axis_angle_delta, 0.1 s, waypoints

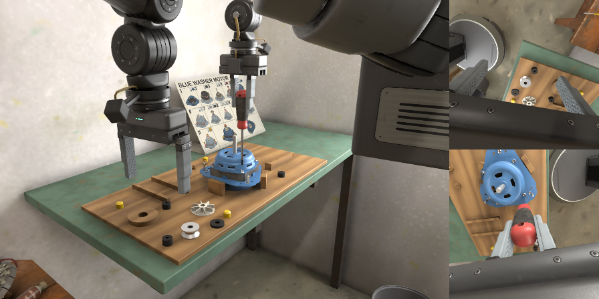R 465 -97 266, 0 2 -100, -100 1 0, 31. L 421 271 205, 0 0 -100, 100 1 0, 110. Base. Camera 39 647 430, 51 -80 -32, -84 -54 -1

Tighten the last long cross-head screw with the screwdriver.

right position: 0.2 -0.7 2.6; rotation: 0.00 0.00 1.00 19.2; gripper: 0.0
left position: -0.1 0.0 0.0; rotation: -0.94 -0.33 -0.11 0.8
base: 0.0 0.0 0.0
